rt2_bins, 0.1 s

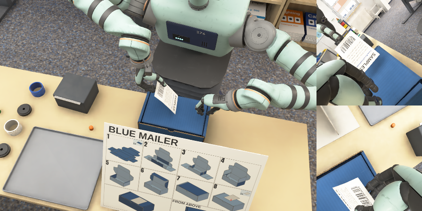R 428 -28 972, -24 71 -66, 19 -63 -75, 20, tips 13 23 104, 17 56 106, 4 56 105. L 419 131 897, 2 -15 -99, -9 98 -15, 7, tips 12 -29 105, 18 -49 106, 3 -49 105. Base. Camera 954 142 1717, -52 -17 -84, -33 94 2

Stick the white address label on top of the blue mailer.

0 127 140 126 128 128 123 191 128 128 128 128 128 128 128 128 128 128 134 129 134 128 128 232 128 128 128 128 128 128 128 128 128 128 128 128
